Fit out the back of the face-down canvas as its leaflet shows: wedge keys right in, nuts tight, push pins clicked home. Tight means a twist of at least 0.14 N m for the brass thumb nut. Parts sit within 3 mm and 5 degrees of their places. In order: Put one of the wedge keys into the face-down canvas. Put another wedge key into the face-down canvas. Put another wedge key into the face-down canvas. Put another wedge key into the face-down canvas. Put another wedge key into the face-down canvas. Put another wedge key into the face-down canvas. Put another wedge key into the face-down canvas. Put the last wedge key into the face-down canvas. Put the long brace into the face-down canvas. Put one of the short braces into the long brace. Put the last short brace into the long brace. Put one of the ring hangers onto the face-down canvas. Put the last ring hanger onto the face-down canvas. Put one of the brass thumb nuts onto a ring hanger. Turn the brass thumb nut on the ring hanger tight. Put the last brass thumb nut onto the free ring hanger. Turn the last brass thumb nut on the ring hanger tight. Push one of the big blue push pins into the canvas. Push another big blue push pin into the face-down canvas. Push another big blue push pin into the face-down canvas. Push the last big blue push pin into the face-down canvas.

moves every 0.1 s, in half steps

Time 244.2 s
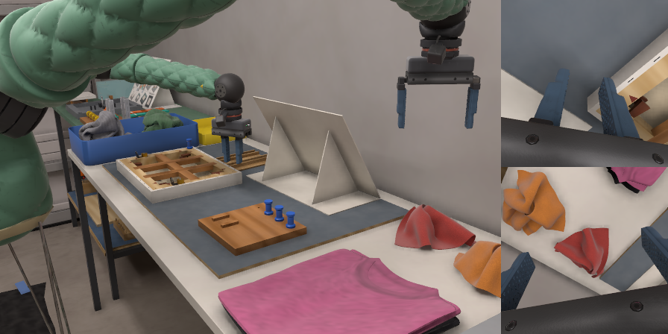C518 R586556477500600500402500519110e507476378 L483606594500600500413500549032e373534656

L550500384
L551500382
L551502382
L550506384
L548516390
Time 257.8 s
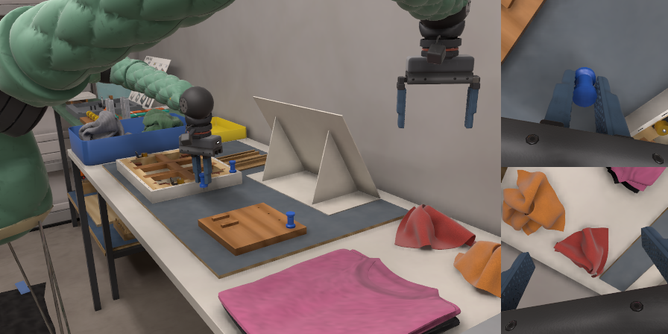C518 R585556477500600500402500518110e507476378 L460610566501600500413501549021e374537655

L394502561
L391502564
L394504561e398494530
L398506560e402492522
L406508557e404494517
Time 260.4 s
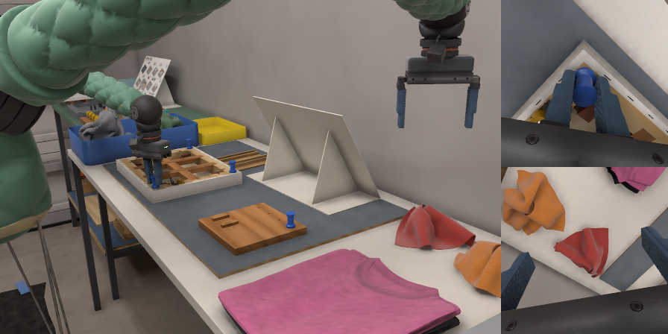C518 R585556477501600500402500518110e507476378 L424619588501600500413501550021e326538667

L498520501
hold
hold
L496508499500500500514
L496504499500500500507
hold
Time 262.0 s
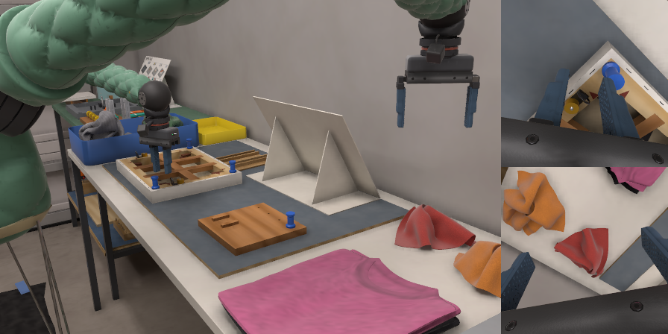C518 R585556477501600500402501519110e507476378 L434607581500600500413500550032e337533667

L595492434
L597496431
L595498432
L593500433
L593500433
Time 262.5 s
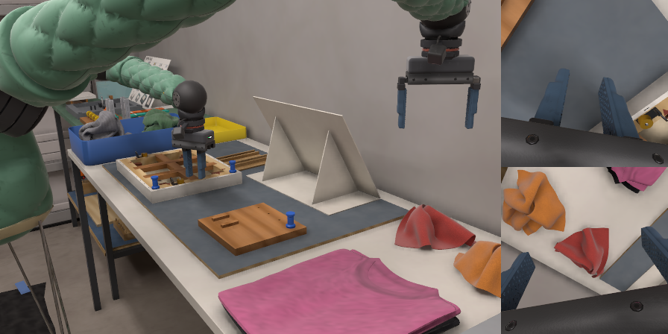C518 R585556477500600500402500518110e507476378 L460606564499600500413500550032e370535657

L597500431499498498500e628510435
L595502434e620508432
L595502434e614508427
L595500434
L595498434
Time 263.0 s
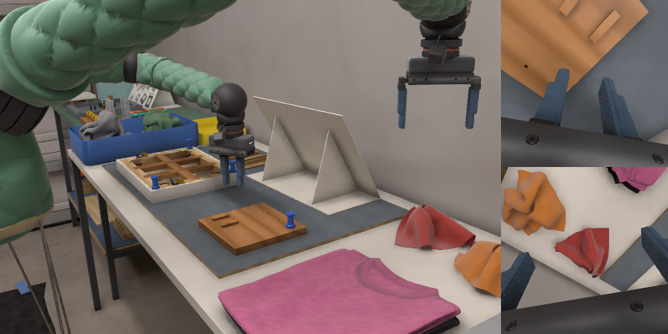C518 R586556477500600500402500519110e507476378 L487606546499600500413499549032e399536641

L593500433
L593504433
L592508435
L583516442
L573524448
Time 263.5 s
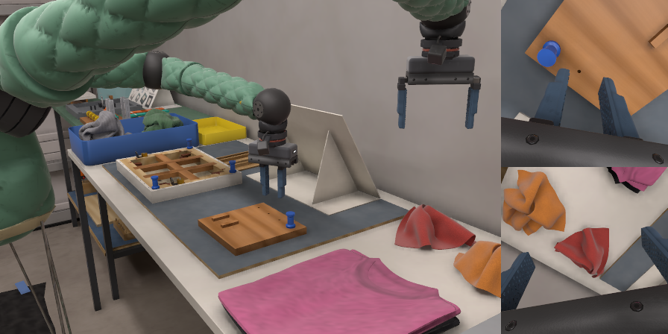C518 R586556477501600500402501518110e507475377 L512609529499600500413499549032e420538621

L558530460
L540528471
L519516487
hold
hold
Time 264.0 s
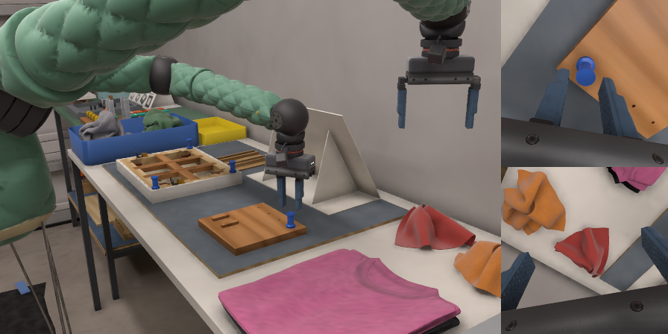C518 R586556477501600500402501518110e506475377 L520613523500600500413500549032e427541612

hold
L497520503
L498540507
L498550507
L499546504
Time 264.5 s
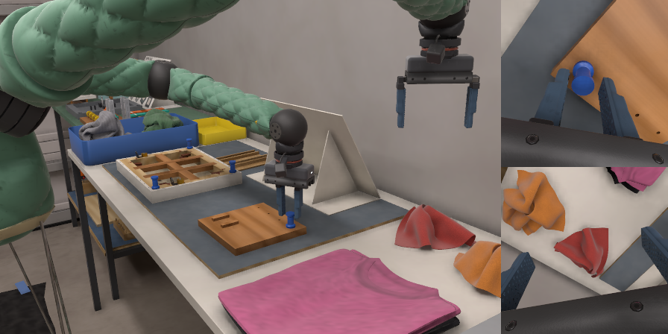C518 R585556477501600500402501519110e507475377 L519621524500600500413500549032e426544612

L498532501
L497516499
hold
hold
hold
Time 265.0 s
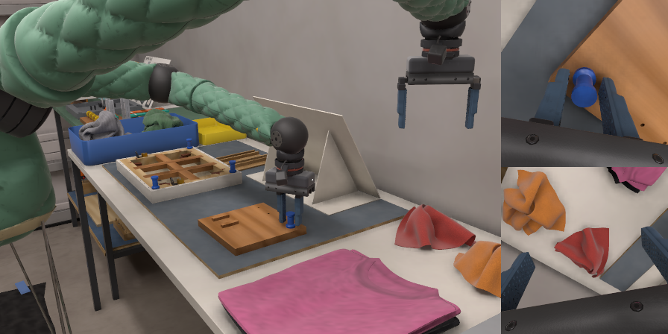C518 R586556477501600500402501518110e507475377 L519624524500600500413500549032e426546611

hold
L498500501500500500468
hold
hold
hold
hold
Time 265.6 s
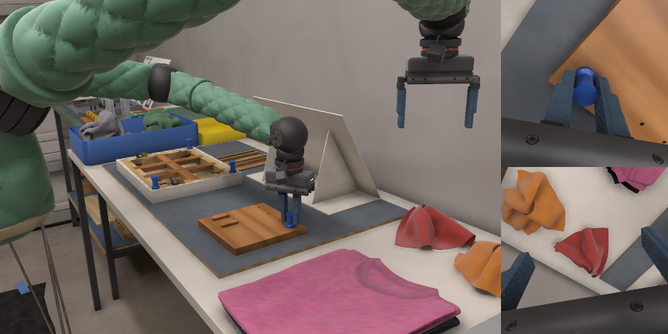C518 R585556477501600500402501518110e507475377 L520624524500600500413500549021e426546611

hold
L496480501
L493456505
L476440521
L452444543
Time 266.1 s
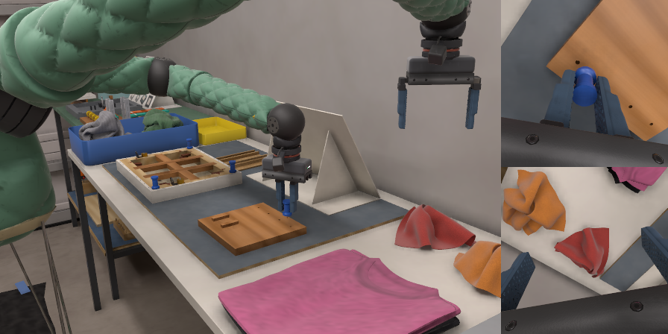C518 R586556477500600500402500518110e507475377 L517615527500600500413500549021e425542614

L429458568
L413478582
L407492591
L411498589
L411502589
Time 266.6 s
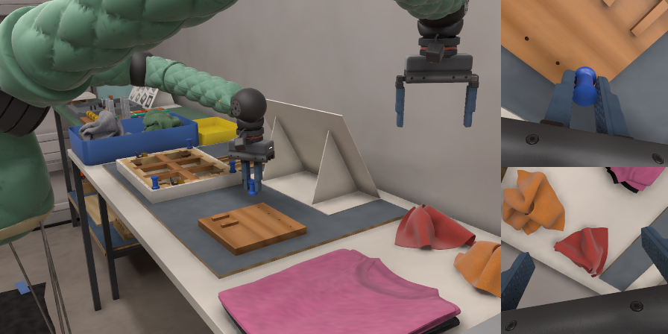C518 R585555477501600500402501518110e506475377 L494610549501600500413501549021e405538636

L412504591
L413504589
L411504589
L409504590
L407502591
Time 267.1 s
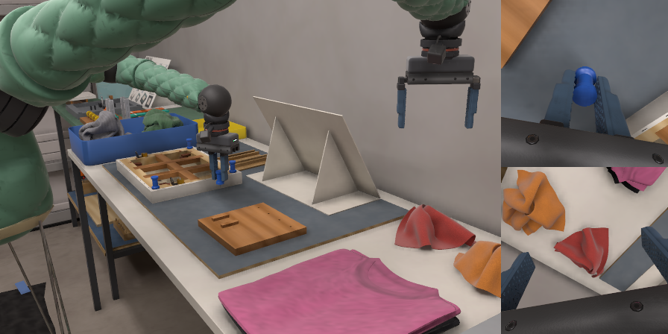C518 R586556477500600500402500518110e507476378 L471610573500600500413501549021e378537654

L407502591
L409502590e405490536
L411502589
L413500589
L412502587
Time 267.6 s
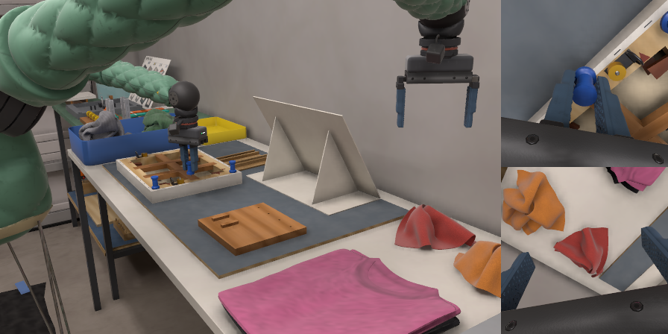C518 R585556477501600500402501518110e507476378 L448610597500600500413501549021e345534665

L409502590
L409502590e396488512
L411502589e400484506
L409500590
L408500588
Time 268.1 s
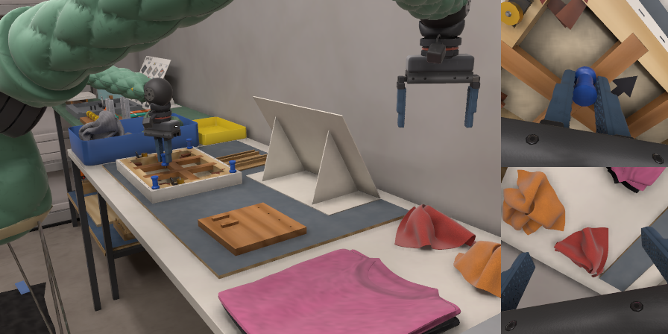C518 R585556477501600500402500518110e507476378 L424610620500600500413500549021e311531668

L408504588
L412502587502502499500
L412502587e413490482
L409502590e412488479
L411502589e424492476
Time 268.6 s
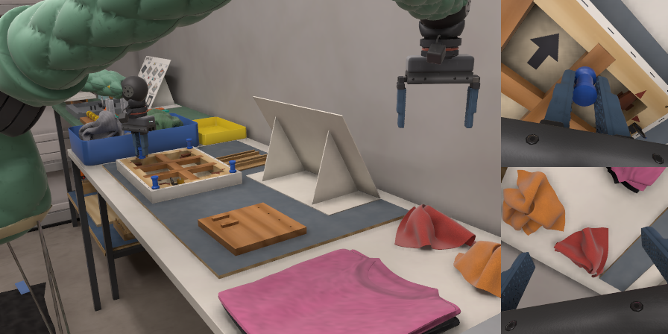C518 R585556477501600500402500518110e507476378 L401611644501600500413501550021e279529662

L411502589
L412504587
L416508581
L436512563
L452516545
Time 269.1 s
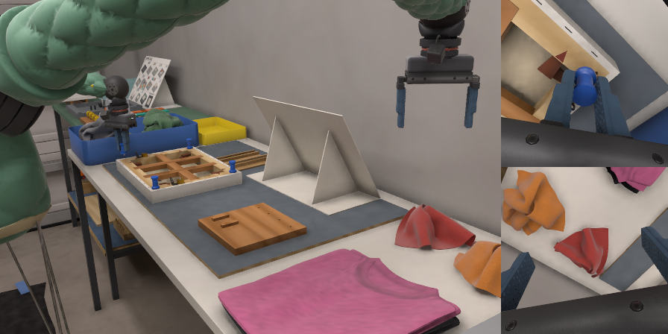C518 R585556477501600500402501519110e507476378 L382612663501600500413501550021e257528654

L475512526
hold
hold
L497502499
L496502499
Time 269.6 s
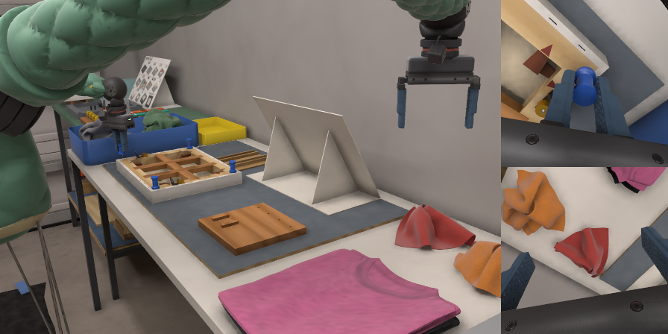C518 R586556477500600500402500518110e508476378 L379613666500600500413500550021e255528653

hold
hold
hold
L497504499
hold
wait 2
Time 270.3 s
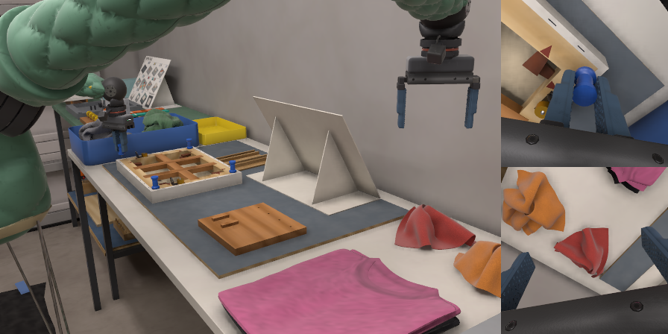C518 R585556477500600500402500518110e508476378 L379613666500600500413500550021e255528652

L498508501
L499516503
L499516503
L498512501
L496510499
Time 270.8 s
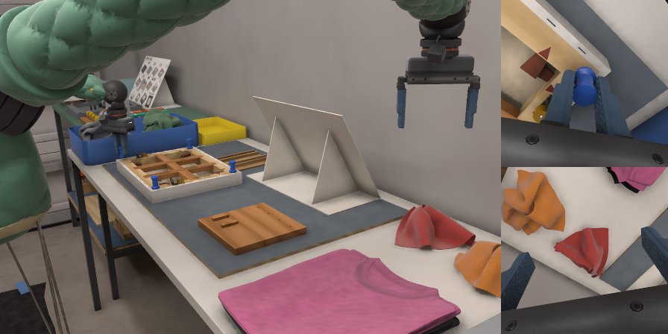C518 R585556477500600500402500518110e508476378 L379616666500600500413500550021e256529653

L496508501
L496506501
L496506501
L496506501
hold
hold
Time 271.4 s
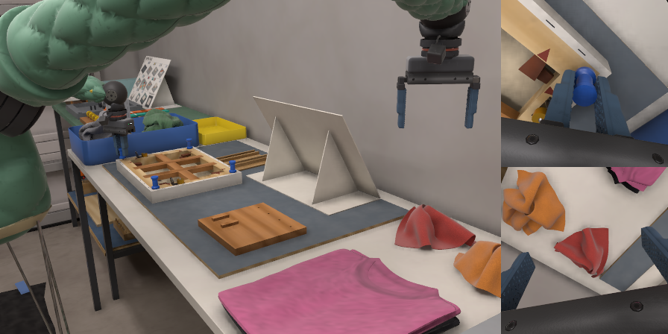C518 R585556477500600500402500519110e508476378 L379617666501600500413500550021e256529653

L496510501
L496516501
L496518501
L496520501
L496522501
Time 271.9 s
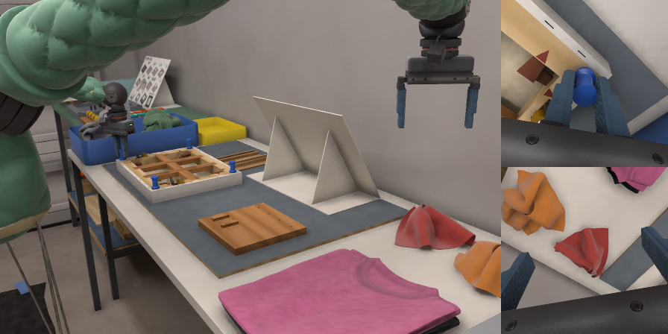C518 R585556477500600500402500518110e508476378 L379619666501600500413500550021e256529653

L496522501
hold
hold
L496510501500500500514
L496504501500500500507
hold
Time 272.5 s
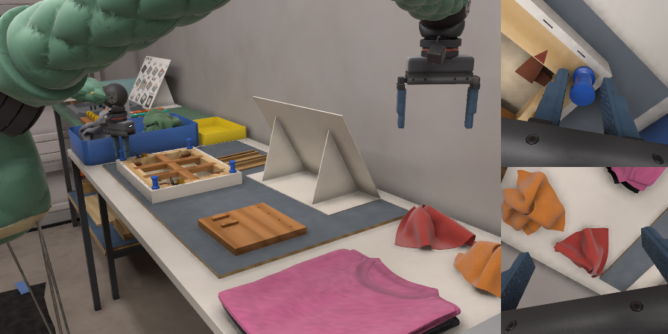C518 R585556477500600500402500518110e508476378 L379619666501600500413501550035e256530653

hold
hold
hold
hold
hold
L497468499e513488508
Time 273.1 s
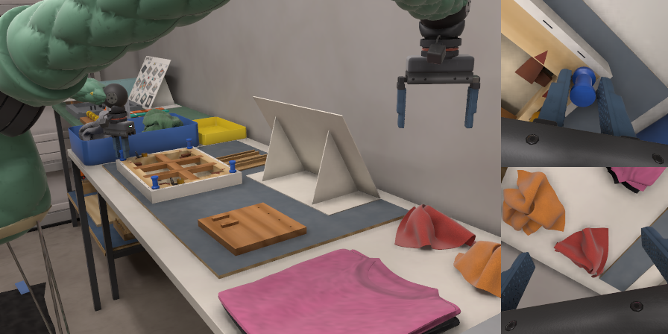C518 R585556477500600500402500519110e507476378 L379619666500600500413500550028e256530653

L496432495500500500540
L487406477500500500540
L475408454500500500540
L468418435500500500540
L465442426498500501540
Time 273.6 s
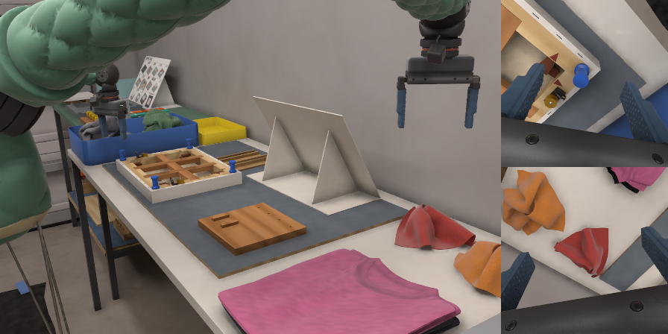C518 R585556477500600500402500518110e507476378 L375598658501600501413500550090e248526649

L466462429498500501520
L472480444
L482492468
hold
L497502499
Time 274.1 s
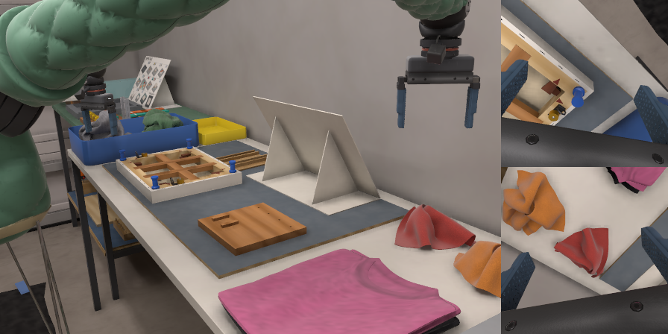C518 R585556477500600500402500519110e508476378 L370592646500600500413500550110e242525645

hold
hold
hold
hold
hold
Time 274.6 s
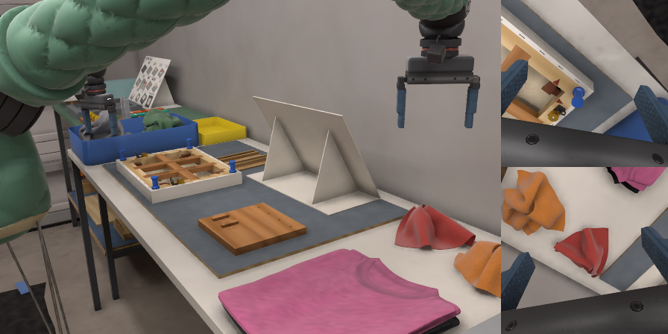C518 R585556477500600500402500518110e508476378 L370592646500600500413500550110e242525645

hold
hold
hold
hold
hold
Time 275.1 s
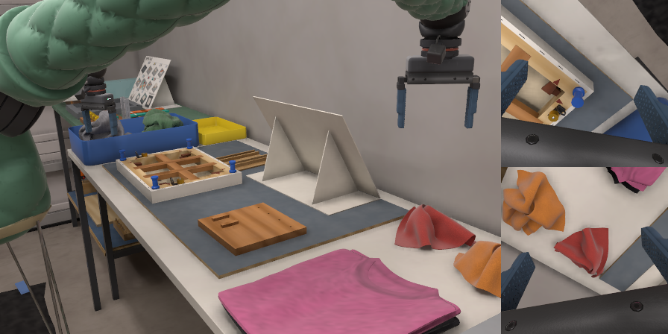C518 R585556477500600500402500518110e508476378 L370592646500600500413500550110e242525645

done
